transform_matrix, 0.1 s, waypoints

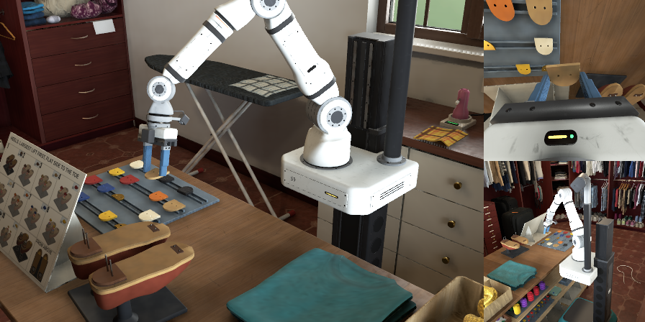R 573 -192 182, 28 13 -95, -14 99 9, 57. Base. Camera 1305 980 806, -61 -68 -41, -74 68 -2
matrix: -0.951 -0.139 0.278 0.573 -0.107 0.986 0.128 -0.192 -0.292 0.092 -0.952 0.182; gripper: 0.057
base: 0.000 0.000 0.000

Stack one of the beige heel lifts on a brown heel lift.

matrix: -0.968 -0.137 0.209 0.635 -0.109 0.985 0.137 -0.125 -0.224 0.110 -0.968 0.201; gripper: 0.047
base: 0.000 0.000 0.001
